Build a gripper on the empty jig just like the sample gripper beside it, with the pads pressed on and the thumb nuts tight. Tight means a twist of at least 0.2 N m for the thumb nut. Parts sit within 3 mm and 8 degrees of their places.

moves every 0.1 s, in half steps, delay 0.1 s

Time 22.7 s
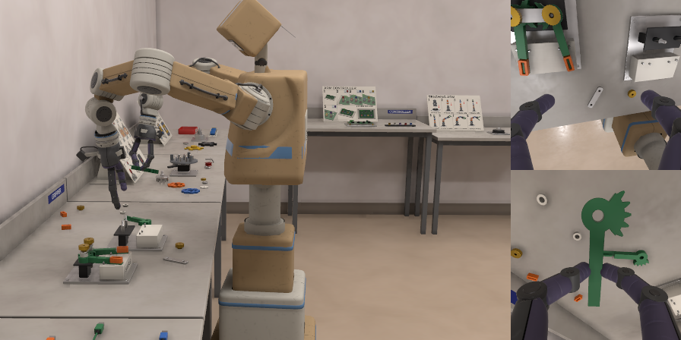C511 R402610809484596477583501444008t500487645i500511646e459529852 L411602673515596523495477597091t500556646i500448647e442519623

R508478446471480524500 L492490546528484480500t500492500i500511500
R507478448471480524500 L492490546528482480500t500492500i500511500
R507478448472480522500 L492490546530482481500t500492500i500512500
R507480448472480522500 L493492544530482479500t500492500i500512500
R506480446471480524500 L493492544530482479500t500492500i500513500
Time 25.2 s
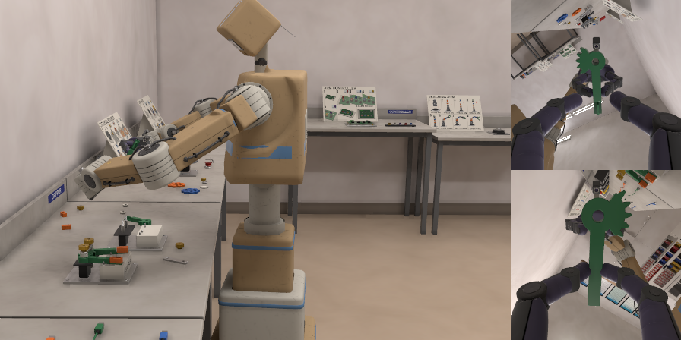C511 R406587747488500401586550490008t500487645i500511646e460566850 L400593726511500599414450510029t500523646i500478646e443573626

hold
hold
L503496503
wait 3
L504498509
L506498518
L507498529500502498500
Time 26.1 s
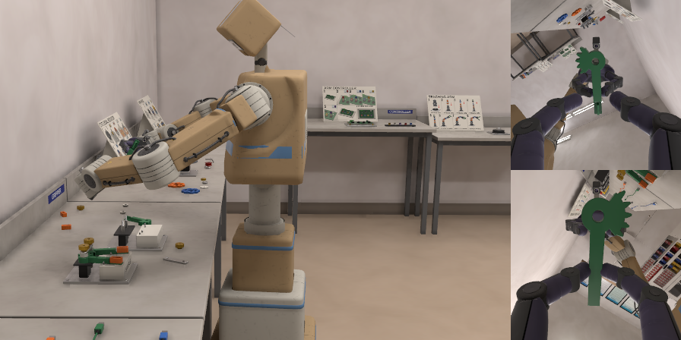C511 R406587747488500401586550490008t500487645i500511646e460566850 L400593727511500599414450510029t500523646i500478646e443574626

R503496503 L507498537
L508498541
L508496543
L508496541
L509498539
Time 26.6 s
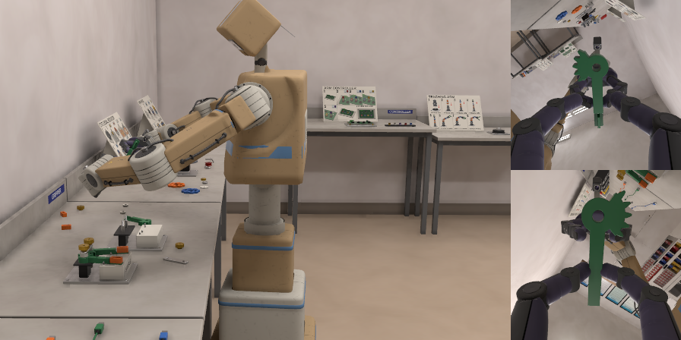C511 R406587748488500401586550490008t500487645i500511646e460566850 L401593736512500599414451511029t500523646i500478646e441576632

L508498533
L504498524t500494500i500505500
L503496513
Lt500494500
Lt500494500i500505500
